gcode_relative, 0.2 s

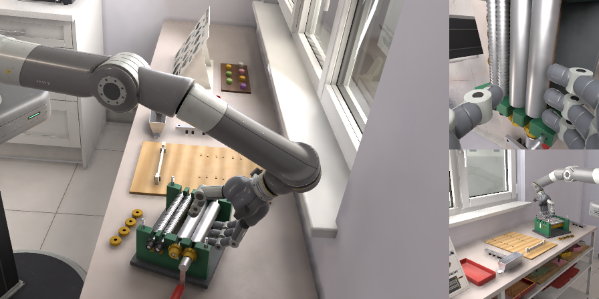R 634 137 133, -64 -11 -76, 75 13 -65, 48, tips 0 -37 175, 30 34 178, 0 34 178, -30 35 178. Base. Camera 961 -597 858, -32 78 -54, 89 44 10

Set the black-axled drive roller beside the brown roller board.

G91 G1 X-0.3 Y0.2 Z-13.1 A0.0 B0.0 C0.0 S47.5
